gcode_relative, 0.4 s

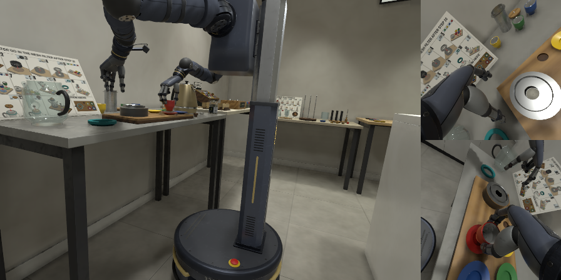R 357 -11 888, 0 1 -100, 42 91 1, 45, tips 15 17 125, 24 77 125, 6 77 125, -10 43 56, -22 42 51. L 479 230 933, 0 0 -100, -94 34 0, 93, tips 15 7 125, 24 -101 126, 7 -100 125, -10 -40 66, -21 -39 60. Base. Camera -228 1029 931, 32 -93 -19, -94 -34 7

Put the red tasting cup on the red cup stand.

T1 G91 G1 X-0.4 Y-2.4 Z-8.1 A0.0 B0.0 C0.0 S30.0
